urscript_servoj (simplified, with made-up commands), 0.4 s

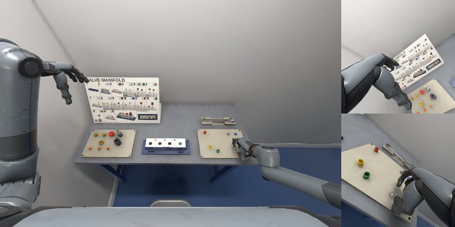R joints -4 78 -52 102 -10 -20 91, 419 -390 35, 0 0 -100, 100 0 0, 16, tips 17 24 108, 26 68 109, 6 44 75, -13 40 66. L joints 16 43 15 132 46 -109 22, 491 356 437, 0 0 -100, -100 0 0, 96, tips 17 13 122, 29 -106 123, 6 -107 125, -18 -107 121. Torso joints 867. Base. Head 0 52. Camera 125 0 752, 62 0 -78, 0 -100 0
right: servoj([-0.0756, 1.3556, -0.9109, 1.7751, -0.1812, -0.3559, 1.5909])
right: rq_move(214)
right: set_thumb([0.017, 0.024, 0.108])
right: set_index([0.026, 0.068, 0.109])
right: set_middle([0.006, 0.044, 0.075])
right: set_ring([-0.013, 0.040, 0.066])
left: servoj([0.2731, 0.7439, 0.2693, 2.3021, 0.7965, -1.9005, 0.3862])
left: rq_move(0)
left: set_thumb([0.017, 0.013, 0.122])
left: set_index([0.029, -0.106, 0.123])
left: set_middle([0.006, -0.107, 0.125])
left: set_ring([-0.018, -0.107, 0.121])
set_torso([0.867])
set_base([0.000, 0.000, 0.0000])
set_head([0.0002, 0.9000])

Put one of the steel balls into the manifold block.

right: servoj([-0.0735, 1.2897, -0.9115, 1.7109, -0.2052, -0.3435, 1.5754])
right: rq_move(223)
right: set_thumb([0.018, 0.026, 0.108])
right: set_index([0.026, 0.066, 0.109])
right: set_middle([0.006, 0.045, 0.075])
right: set_ring([-0.013, 0.040, 0.067])
set_base([0.000, 0.000, 0.0003])
set_head([0.0018, 0.8995])
